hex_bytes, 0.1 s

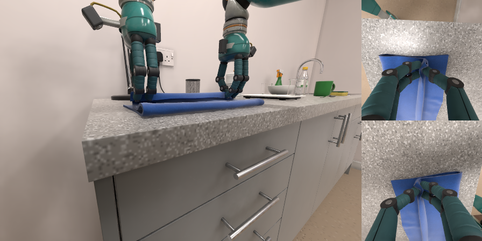R 142 7 402, 0 100 1, 47 1 -88, 0, tips 0 -12 146, 12 5 147, -12 5 147. L -79 7 278, -1 100 0, -51 0 86, 2, tips 0 10 144, 12 -9 145, -12 -9 146. Camera 951, 0 22 98, 100 0 0

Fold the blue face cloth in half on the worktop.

8007FF800800800800FFF800800800800800800800800800800800800800800800FFF800800800800800800800800800
